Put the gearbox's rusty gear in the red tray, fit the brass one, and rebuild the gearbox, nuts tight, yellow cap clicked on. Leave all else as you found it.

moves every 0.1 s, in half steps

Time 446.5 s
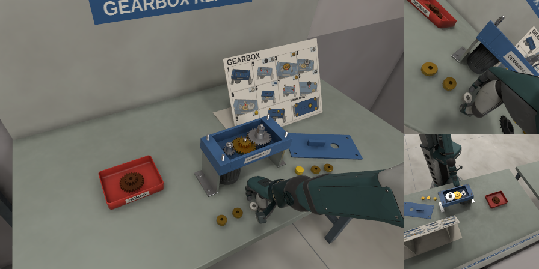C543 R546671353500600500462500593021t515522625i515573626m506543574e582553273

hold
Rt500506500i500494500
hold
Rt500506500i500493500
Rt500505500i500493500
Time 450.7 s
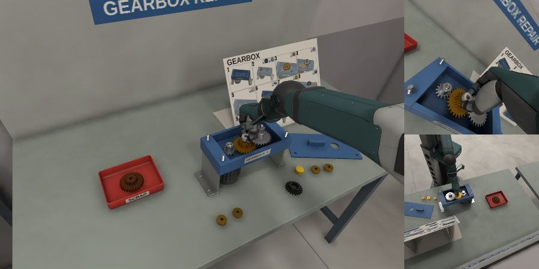C543 R539634389500600500467500594009t515529625i515563626m506544567e580557283

R500502500
R501502498
hold
R502502501
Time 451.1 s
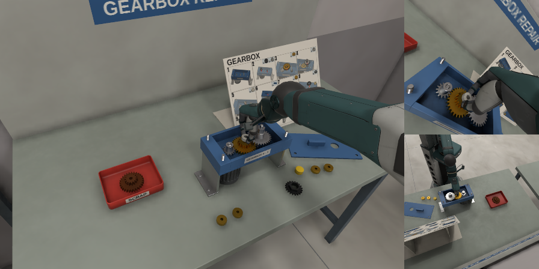C543 R539635389500600500467500594009t515529624i515563626m506544567e580557283

R500504500
hold
R500506500
R500510500
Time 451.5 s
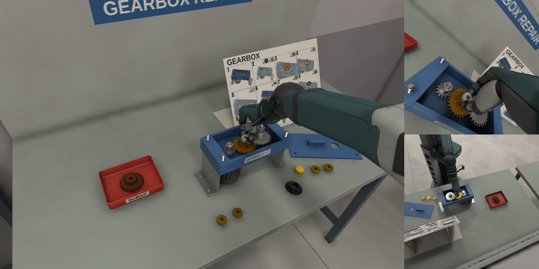C543 R539635389500600500467500594009t516529625i515563626m506544567e580557283

R500512500
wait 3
Rt500503499i500497499
Rt500499500i500499500
Rt500498500i500502500
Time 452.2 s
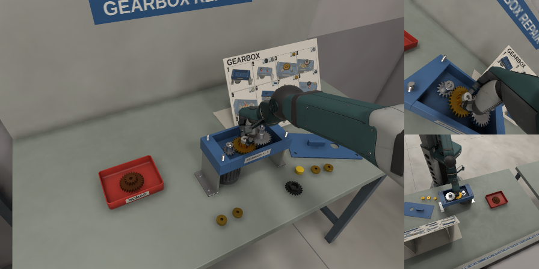C543 R539637389500600500467500594011t516528624i515564626m506544567e580557283

Rt500496500i500504500
Rt500492500i500509500m500500502
Rt500494500i500507500m500499503
R500500500t500497500m500499504
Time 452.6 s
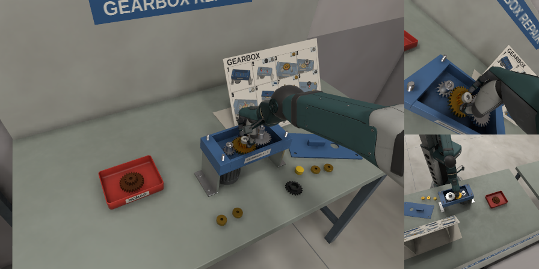C543 R539637389500600500467500594021t516522625i515572626m506543569e580557283

Rm500499503
R500490500i500499500m500500502
R500472500m500500502
R507450503500502500500m500501502
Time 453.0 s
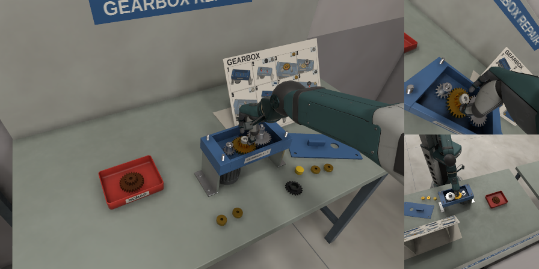C543 R539635389500600500467500594021t515521625i515572626m506543572e580557283

R518434508
R537434515501506498500m500501501
R561450525501510498500
R581476534502512496500t500503499i500496499
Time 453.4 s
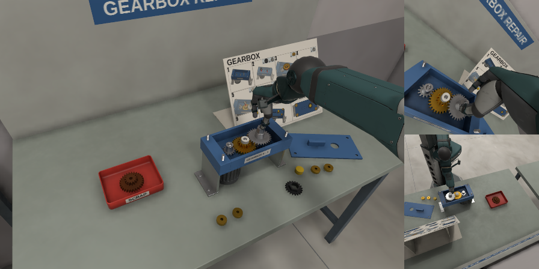C543 R549621393501600501472500596021t515522624i515572626m506543574e583556281

R592502538502512496500t500506499i500493499m500500497
R597518538502514496500t500502500i500497500m499500500
R599530537502514496500t500504499i500496499m500500499
R598538536500512496500t500499500i500502500m500500502
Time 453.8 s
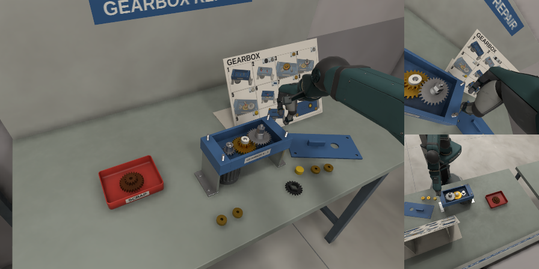C543 R569626401504600501482500598013t516526624i515566625m506543573e587558285

R596542535500512496500
R596544535502512496500
R596546535502510496500
R595548537502510496500
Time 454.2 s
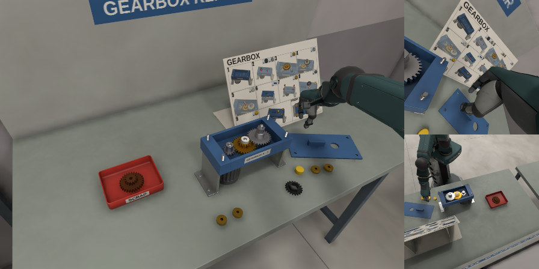C543 R586634408507600501489500599016t515525624i515569625m506543574e591561293

R591550536502510496500
R588554532502510496500
R587558531502508496500
R581566529502508496500
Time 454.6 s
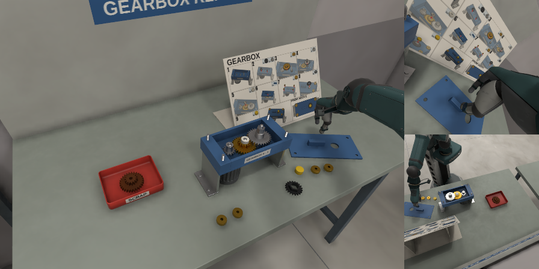C543 R607648416510600500498500600016t515525624i515569625m506543574e597568302

R570572525502506496500
R549570518501504498500
R527560509
R512540503
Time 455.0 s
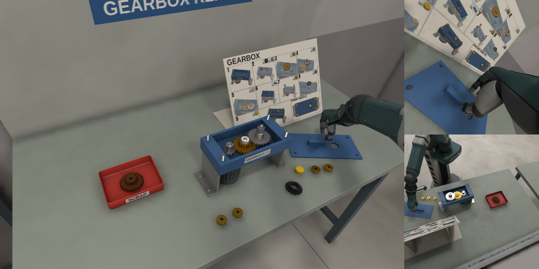C543 R616662419511599500501500600016t515525624i515569625m506543574e601575309

R504516500500500500500
hold
hold
R501508498
R499518497
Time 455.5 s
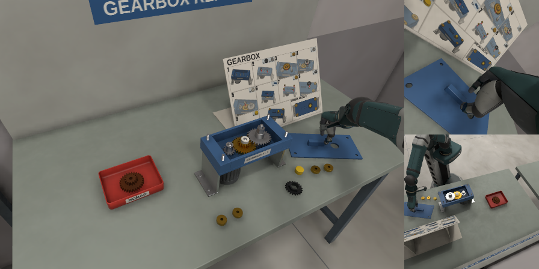C543 R616663419511599500501500600016t515525624i515569625m506543574e602576310

R498522499
R500522500
R501514498
R501508498
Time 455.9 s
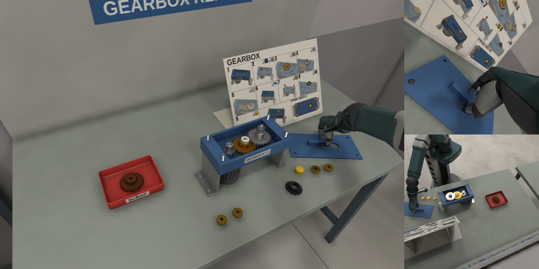C543 R616668419511599500501500600016t515525624i515569625m506543574e602577311

hold
R500502500
Rt500504500i500496500
hold
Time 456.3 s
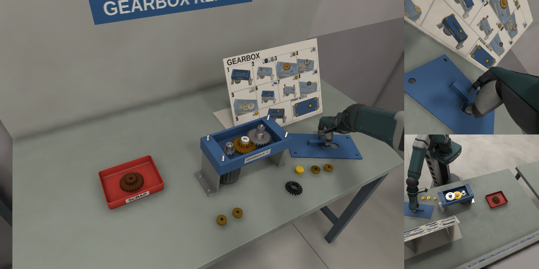C543 R616668419511599500501500600015t516525624i515568625m506543574e602577311

Ri500496500
Rt500503500i500496500
Ri500496500
Rt500502500i500496500
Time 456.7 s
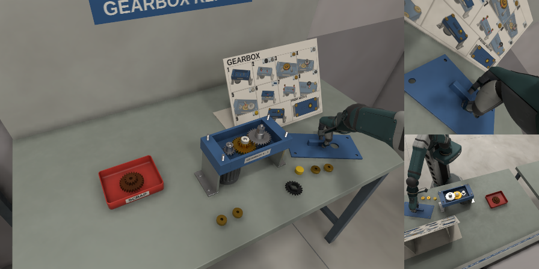C543 R616668419511599500501500600009t516529624i516564625m506543574e602577311

Rt499503500i500496500
Ri500496500
Rt499503500i500495500
Rt500498500i500495500
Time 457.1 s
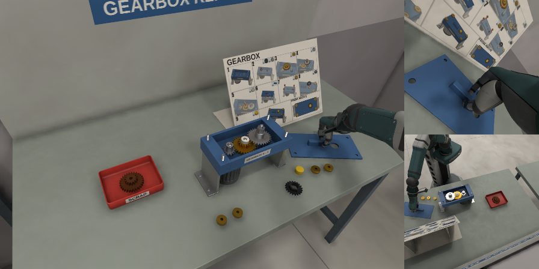C543 R616668419511599500501500600004t515532624i516559626m506543574e602577311

Rt500501500i500497499
Rt501507498i501493497m500500498
Rt501512497i502489495m500500497
R500500500t501512497i502488496m500500497
Ri502488496m500500497
Rm500500497
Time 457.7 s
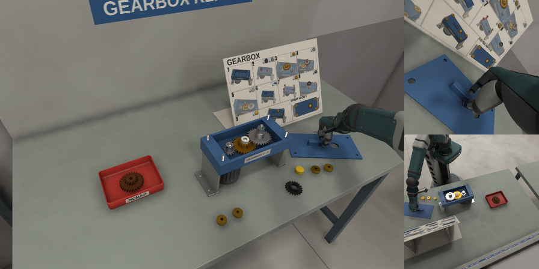C543 R616668419511599500501500600002t515533624i516557625m506544571e602578311

Rm500500497
Rm500500497
hold
R500498500m500500497
R500488500
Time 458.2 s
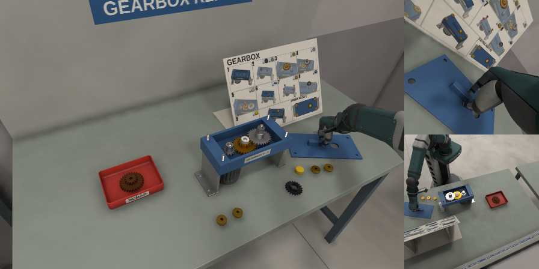C543 R616668419511599500501500600003t515533624i516557625m506544567e602578311

R500472500m500500497
R498444499
R495420496
R491408496t501512496m500501498
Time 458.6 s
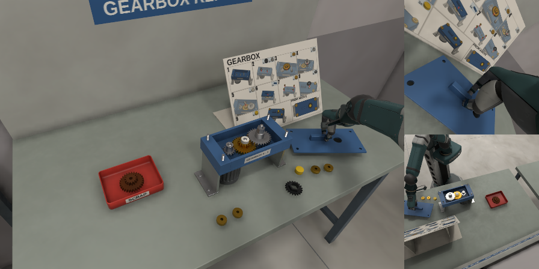C543 R616658419511599500501500600003t515533624i516557625m506544564e601574308

R488406497500498500500
R483410495500496500500
R478412491500496500500
R470414488500496500500
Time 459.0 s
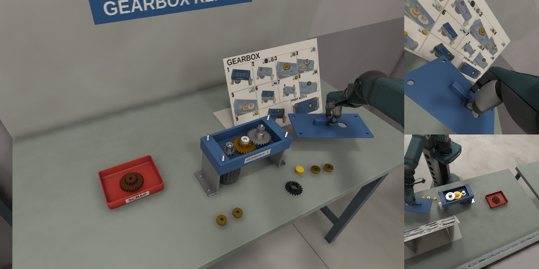C543 R613640418511599500498500600003t515533624i516557625m506545562e599569303

R462416487500494500500
R456424482500492500500
R448430479500492500500
R439438475500490500500
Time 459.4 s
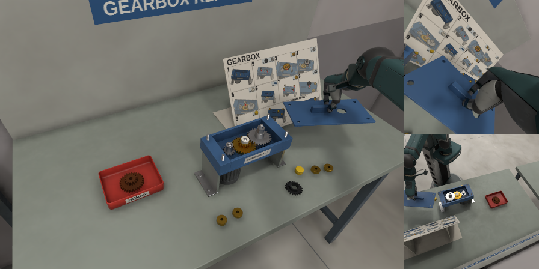C543 R605625415511599501494500600003t515533624i516557625m506545562e596564297

R433446474500488500500
R427454472500488500500
R423460471497488501500
R422470470497486501500
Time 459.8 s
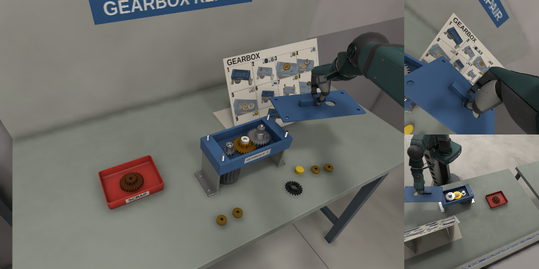C543 R588614408511599502484500599003t515533624i516557625m506545562e592560291

R417478470500486500500
R415482469500484500500
R416484467500484500500
R414492467500484500500
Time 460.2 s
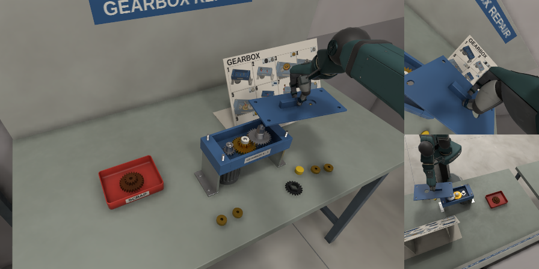C543 R571610402511599503473500596003t515533624i516557625m506545562e588557285

R414492467499484502500
R414496467499484502500
R416500467500484500500
R416508467500484500500
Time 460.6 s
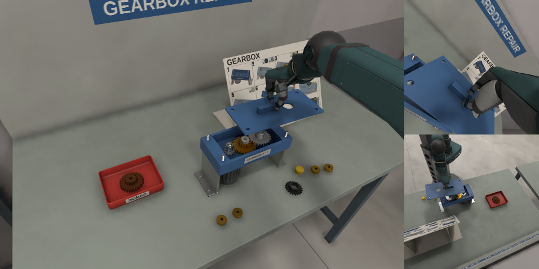C543 R556610396511599505463500593003t515533624i516557625m506545562e584556281

R420516469499486502500
R435532475499488502500
R456542482500492500500
R476542490500496500500
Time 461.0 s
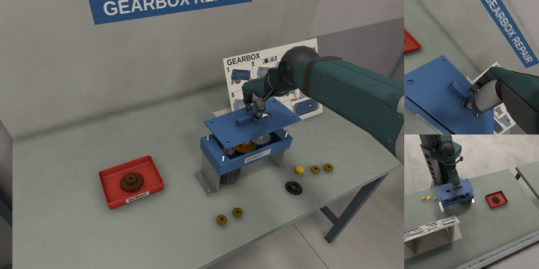C543 R540617390510599505453500588003t515533624i516557625m506545562e581556280

R489532495
R496516498
R500502500500500500500
R501496498
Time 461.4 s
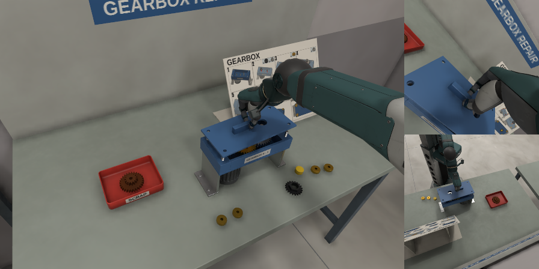C543 R539622390510599505453500588003t515533624i516557625m506545562e581556281

hold
hold
R500500500499502502500
R502506501498504504500
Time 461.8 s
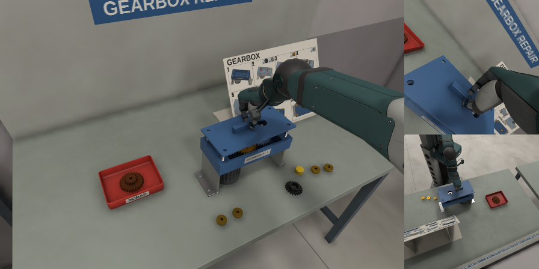C543 R539622389509599505453500588003t515533624i516557625m506545562e581556281

R502508501498506504500
R502506501
R503504499
R501504498
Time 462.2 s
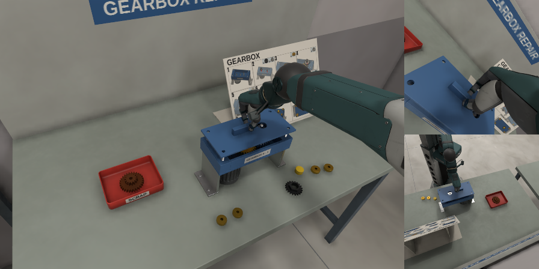C543 R539625390508600504456500590003t515533624i516557625m506545562e581556281

R500502500
R499502502
R499500502
R501500498
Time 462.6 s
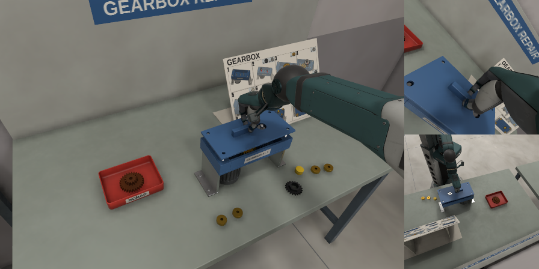C543 R539626390508600504456500590003t515533624i516557625m506545562e580557282

R500500496
R501500498
R502498501
R502500501
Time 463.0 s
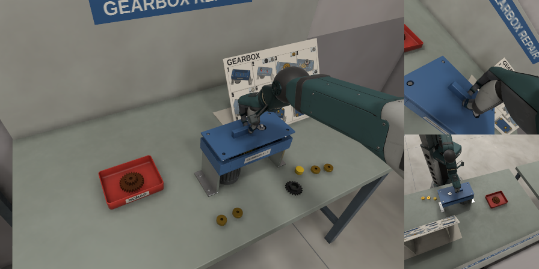C543 R539627390508600504456500590003t515533624i516557625m506545562e580557281

R500504500
R500506500
R500508500
R501508498
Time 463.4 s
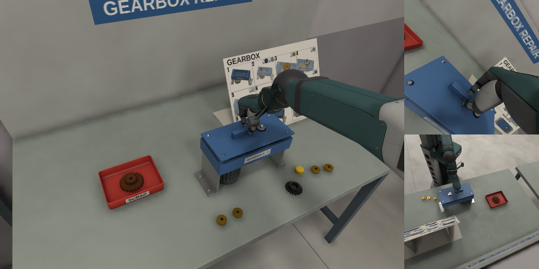C543 R539628390508600504456500590003t515533624i516557625m506545562e580557282

R498506499
R498502499
R499500497
R502500496
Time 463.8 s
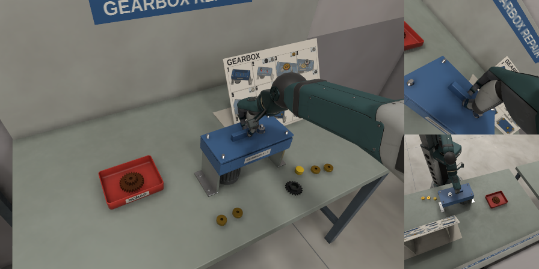C543 R539630390508600504455500590003t515533624i516557625m506545562e580557282

R503504499
R502506501
R500504500
hold
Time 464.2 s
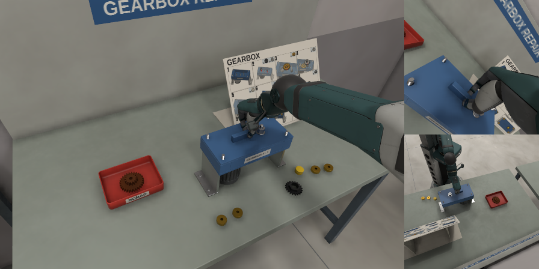C543 R539631390508600505456499590003t515533624i516557625m506545562e580557282

hold
R500502500t500507498i501494498
Rt500501500i500499500
Rt500498500i500502500
Rt500496500i499504500
Rt500491500i499511500m500500502
Ri499511500m500499505
